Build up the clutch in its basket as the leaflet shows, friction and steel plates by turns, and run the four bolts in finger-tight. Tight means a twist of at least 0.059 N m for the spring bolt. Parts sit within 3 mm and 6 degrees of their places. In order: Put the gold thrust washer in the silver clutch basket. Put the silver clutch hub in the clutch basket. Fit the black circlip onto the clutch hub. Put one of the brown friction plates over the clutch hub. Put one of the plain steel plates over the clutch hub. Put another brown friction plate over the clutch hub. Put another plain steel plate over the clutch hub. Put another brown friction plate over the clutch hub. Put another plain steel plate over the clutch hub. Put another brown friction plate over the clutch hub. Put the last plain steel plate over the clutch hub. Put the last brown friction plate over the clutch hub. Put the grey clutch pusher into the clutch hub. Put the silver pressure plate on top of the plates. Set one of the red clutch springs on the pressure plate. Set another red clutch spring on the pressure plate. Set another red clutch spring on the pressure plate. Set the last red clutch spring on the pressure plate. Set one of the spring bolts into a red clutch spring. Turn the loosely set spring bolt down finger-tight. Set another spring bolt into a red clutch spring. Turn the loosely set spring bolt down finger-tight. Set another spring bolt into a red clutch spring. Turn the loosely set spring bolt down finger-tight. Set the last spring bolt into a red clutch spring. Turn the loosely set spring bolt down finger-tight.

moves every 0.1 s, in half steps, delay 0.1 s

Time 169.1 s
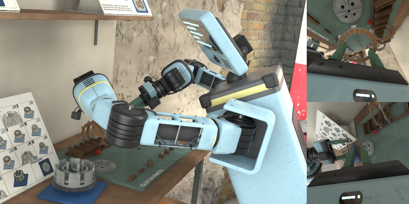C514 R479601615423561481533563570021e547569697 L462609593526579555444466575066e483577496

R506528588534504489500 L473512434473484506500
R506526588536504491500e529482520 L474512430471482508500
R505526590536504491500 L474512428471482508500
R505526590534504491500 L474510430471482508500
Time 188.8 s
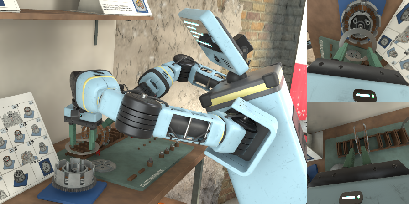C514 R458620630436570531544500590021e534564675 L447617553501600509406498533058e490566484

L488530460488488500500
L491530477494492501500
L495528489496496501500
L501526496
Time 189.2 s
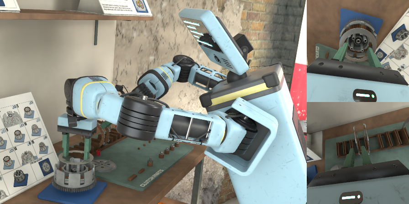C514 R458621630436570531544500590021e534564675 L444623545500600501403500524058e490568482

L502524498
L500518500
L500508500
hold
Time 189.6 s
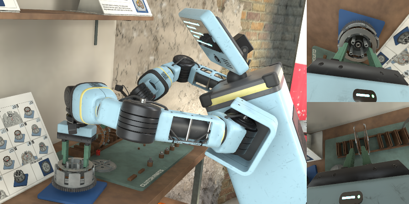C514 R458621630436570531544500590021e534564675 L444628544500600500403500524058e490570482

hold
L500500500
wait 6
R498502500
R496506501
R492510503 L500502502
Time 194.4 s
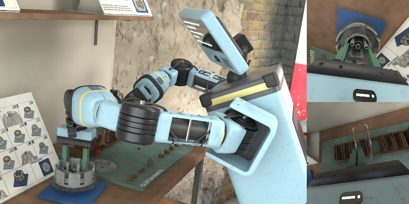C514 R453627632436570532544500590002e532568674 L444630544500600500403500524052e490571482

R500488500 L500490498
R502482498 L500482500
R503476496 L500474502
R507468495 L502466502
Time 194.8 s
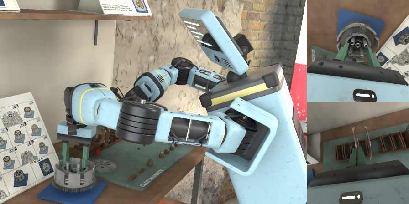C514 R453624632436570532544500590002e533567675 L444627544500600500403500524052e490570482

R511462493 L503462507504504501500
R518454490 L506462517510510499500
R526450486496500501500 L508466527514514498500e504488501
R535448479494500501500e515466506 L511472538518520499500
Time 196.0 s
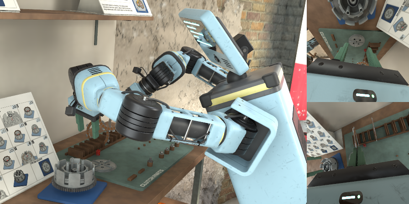C514 R471600616431571510541528587002e540555680 L451607566509593536420485558055e490568484

R500504470466498509500 L516472547524524499500
R503504468466498509500 L516472547524524499500
R503504468468496510500 L516476547522524499500
R502504470468496510500 L518484547520522499500
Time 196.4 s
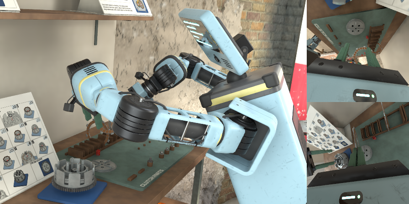C514 R472601609426567492537551578002e540562685 L454601576517585549431475568050e488569487

R502504472468496510500 L520492547518520499500
R502502472469498508500e502532514 L522502546516516498500
R501502476473498506500 L524510546514512500500
R503502482481498505500 L526512546512512500500
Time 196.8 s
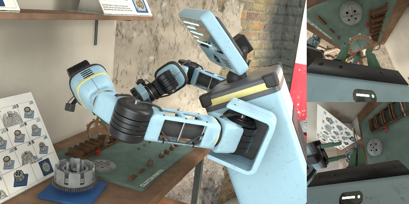C514 R472601603422558476532570564002e540569688 L459601587525578557441466573050e485572491

R501502490489498505500 L521510537510510499500
L514508526506506499500
L508506515504504501500
L503502507502502500500
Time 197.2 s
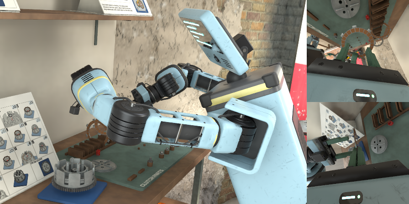C514 R472602601421554471529575560002e540573690 L463603594529575560445462574050e484575494

hold
hold
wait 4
L502504502
L505508505
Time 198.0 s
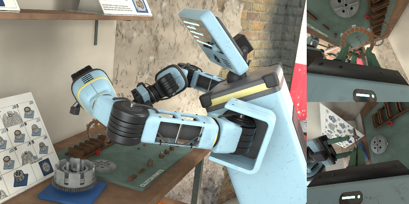C514 R472602601421554471529575560002e540573690 L463603594529574560445461574050e483575495

L507514507498500502500
L507516509
L507514511
L507514511
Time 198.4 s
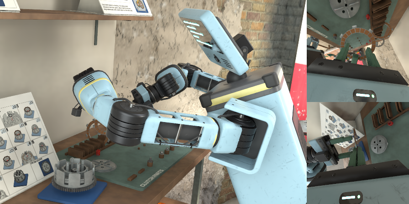C514 R472602601421554471529575560002e540573690 L464605596529575559446462575050e483575495

L505510509
L501506504
L500504502
L500502500500500500522
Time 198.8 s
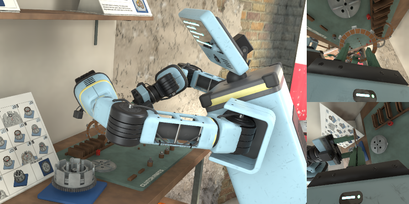C514 R472602601421554471529575560002e540573690 L465607597529575559446462575050e483576496

hold
hold
L500500500
hold
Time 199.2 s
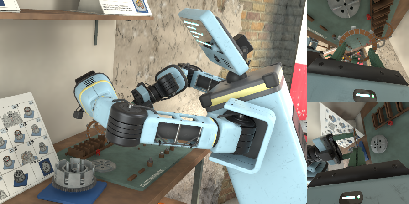C514 R472602600421554471529575560002e540573690 L465607598529575560446462575067e483576496

hold
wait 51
R500500500500502500515
R500500500500502500511
hold
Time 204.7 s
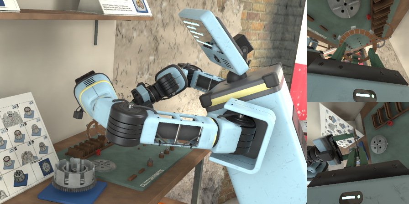C514 R472602601421555471530575560016e540573690 L465608598529575559446462575067e483576496

hold
R502500500500498500508
hold
R506496503500500500500
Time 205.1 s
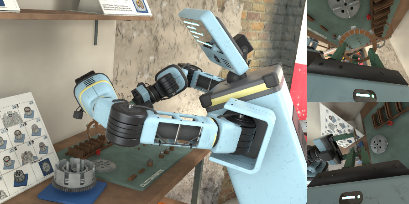C514 R472602601421554471529575560021e540573690 L465608597529575559446462575067e483576496

R513490506
R521486511502500500500
R527486520504500499500
R527492536508502497500 L499500496498498500500
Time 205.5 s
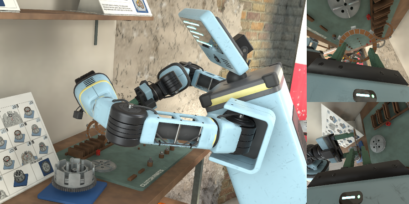C514 R476600603421555471529574561021e542572691 L465608598529575559446462575067e483576496

R520504559519502495500 L496504487494496501500
R515516579525502491500 L488506472487494504500e506482489
R513522591530502490500e543480536 L480510455481490505500
R515526595534502491500 L476512442475486505500
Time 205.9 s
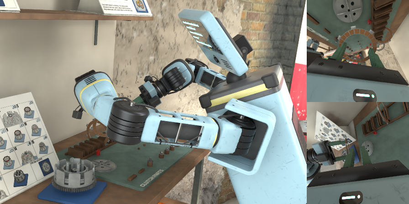C514 R480601617424562481534563570021e548569698 L463609593525579555444466575067e483575495

R513524597533504493500 L471510433473484506500
R512532599534504491500 L470516427471482508500
R510526598534504491500e539490526 L470512427471482508500
R513524597534504491500 L474512428471484506500
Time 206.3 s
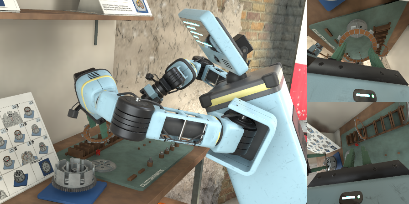C514 R483607638427569499538541583021e558566705 L457611579515590541436478573067e486570490

R513526597534504491500 L472512427471484506500
R513526597534504491500 L472514427471484508500
R510522598534504491500e536496519 L472514427471484508500
R507522592530504490500 L474514430473484506500e507490491
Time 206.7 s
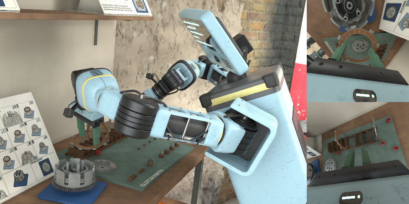C514 R486612659432571519542517589021e566566711 L451614563506597521428490568067e488568486

R499524577525502491500 L475516432475486505500
R488526557517502496500 L478518438479488505500
R481534536508502497500 L482530445483490504500
R477528519 L484530459487494504500
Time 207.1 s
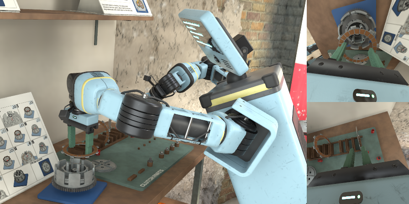C514 R485618674436571531544501590021e570566713 L446618549501600505421498562067e490567484

R480520509 L490530474492496503500
R489514507 L496528487
L501528496
L502524498
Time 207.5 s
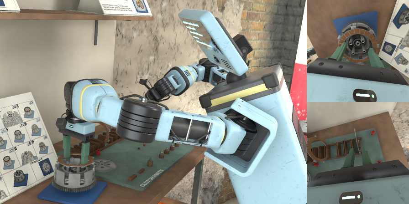C514 R481622676437571532545500590021e569569713 L444625544500600500420500560067e490569482

L500518498
L500510500
hold
hold
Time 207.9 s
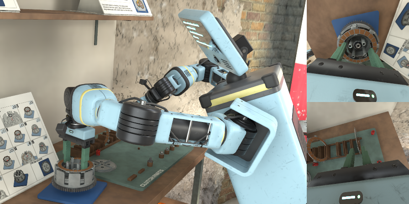C514 R481622676437571532545500590021e569569713 L444628544500600500420500560067e490571482

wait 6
R498502500
R496506501
R492510503 L498502502
R489512505500500500496 L498504502
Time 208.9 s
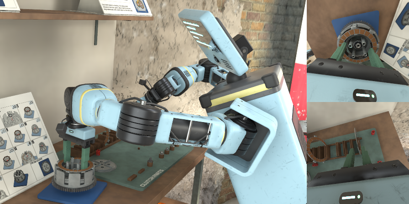C514 R481623676437571532545500590021e568569713 L444628544500600500420500560067e490571482

R489512507 L498504502
R489514507500500500496 L500506500
R489514505 L500506500
R489514505 L500506498
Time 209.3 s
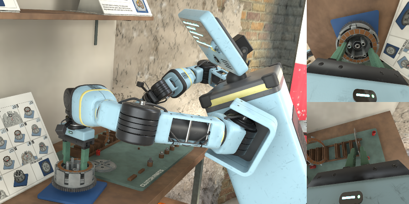C514 R478626678437571532545500590014e567571713 L444629544500600500420499560067e490571482

R491510505 L500506500
R493508503
L500502500
hold
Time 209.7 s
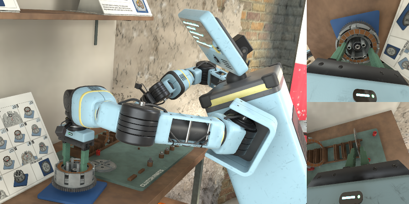C514 R476628678437571532545500589014e566572712 L444630544500600500420500560067e490571482

R500500500500500500486
hold
hold
hold
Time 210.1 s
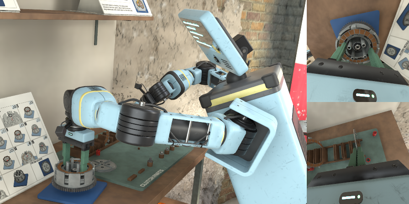C514 R476628678437571532545500589001e566572712 L444630544500600500420500560067e490571482

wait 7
L502500502
hold
hold
hold
L502500502500500500492
hold
L500500500500500500490
hold
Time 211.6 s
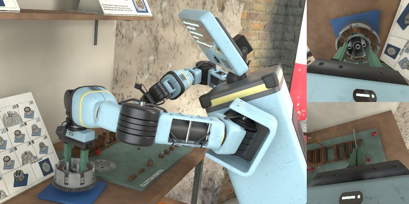C514 R476628678437571532545500589001e566572712 L444630544499600500420500560058e490571482

L498500500500500500505
hold
L500500500
hold
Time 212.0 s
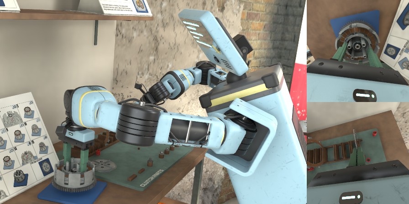C514 R476628678437571532545500589001e566572712 L444630544499600500420500560061e490571482

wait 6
R500496500
R500490500
R500484500
R502478500
R506470499
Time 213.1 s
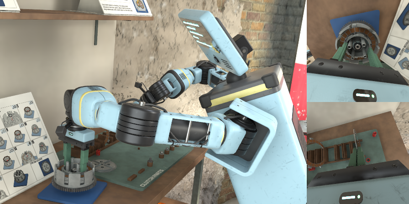C514 R476626678437571532545500589001e566571712 L444630544499600500420500560061e490571482

R509462495
R515456492 L500496500
R522452485498500502500 L500492500
R528450476496500501500 L500484500
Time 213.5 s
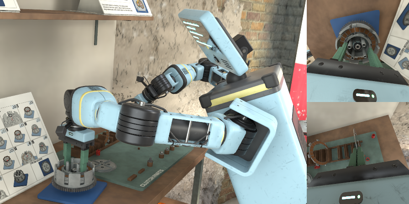C514 R478618677437571532545500589001e568568713 L444630544500600500420500560061e490571482

R530450462494498501500e510470497 L502476500500500500503
R531450450492498503500 L502468502
R533452440487500504500 L501462508504502499493
R527462435485500504500 L505460521508506497500
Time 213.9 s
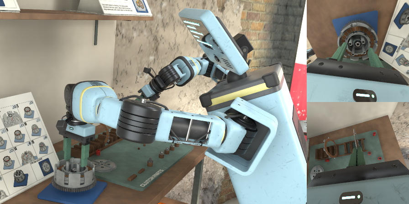C514 R484608671435571528544504590001e571562712 L444626544499600500420499560064e490569482

R516466430481498505500 L509458534515508496493
R500480425477498505500e477486481 L515462549523512493500
R487494421475498507500 L518466557527516492497e499496506
R478500416473496508500 L520466561529518492500
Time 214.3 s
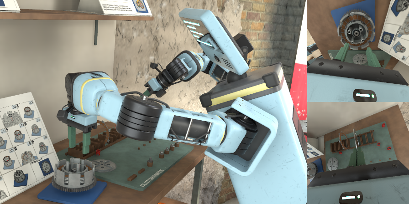C514 R489600654433572517543519588001e568559709 L446616551503599511423495564053e490568483

R474502415471496508500 L521462564531516494497
R472502415471498508500e455508473 L521462564531516494500
R474504413473498508500 L522464562529518492497
R474502413473496508500 L520464561529518492500
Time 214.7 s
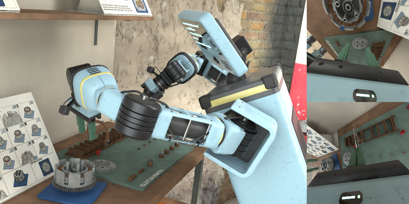C514 R483601636428570501540540583001e558561704 L451608565511594532432484571047e489567485

R474506415471496508500 L522470562529516492500
R473502417470496510500e460524470 L522470560527514494500
R475502418470496510500 L522478556523514493500
R475500422473498508500 L525490554521512495500
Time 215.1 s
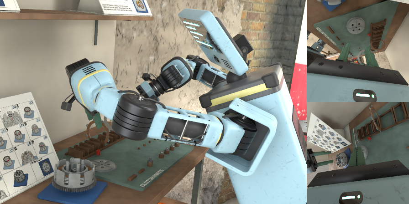C514 R477602617425564485535559573001e548565697 L455601578521585549440472574044e487569489

R478504428475498507500 L525506552517510496500
R483500447481498505500 L524512546513508496500
R491498466487498504500 L522512542510506497500
R496498483 L516510533508504499500
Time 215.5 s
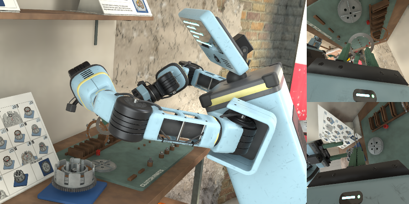C514 R473602602422556473531572562001e541572690 L460601589528577557444464575044e485572493

L511506522506502499500
L505504509
L502502502
hold
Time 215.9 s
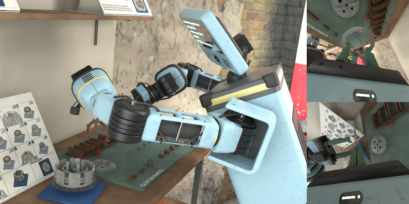C514 R472602600422555471530574560001e540573689 L463603594530574560446461574044e484574494

L500500500
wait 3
L500504502
L501508506
L505512509498502500500
L505516511
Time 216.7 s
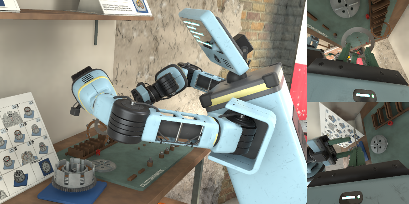C514 R472602600422555471530574560001e540573689 L463604595529574560445461574044e484574495

L504516513
L505514511
L505510509
L503506507
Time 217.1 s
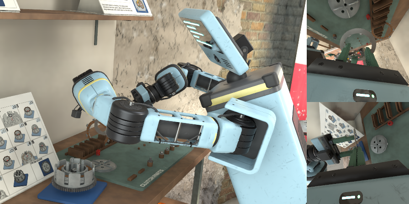C514 R472602600422555471530574560001e540573689 L464607597530575559446462575044e483575496

hold
L500500500500500500520
hold
hold
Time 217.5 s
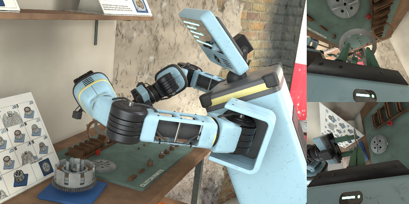C514 R472602600422555471530574560001e540573689 L464608598530575559446462575054e483575497

hold
hold
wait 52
R500500500500500500514
R500500500500500500512
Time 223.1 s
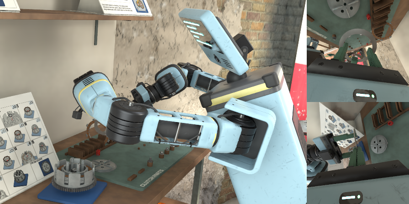C514 R472602600421555471530574560003e540573689 L464608598530575559446462575058e483575497

hold
hold
R500500500500500500508
R502498500
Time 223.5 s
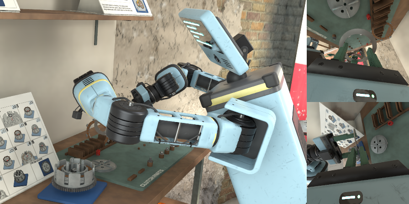C514 R472602600421555471530574560013e540573689 L464608598530575559446462575058e483575497

R506496503
R513490506
R521488511
R524486514502500500500 L500500500
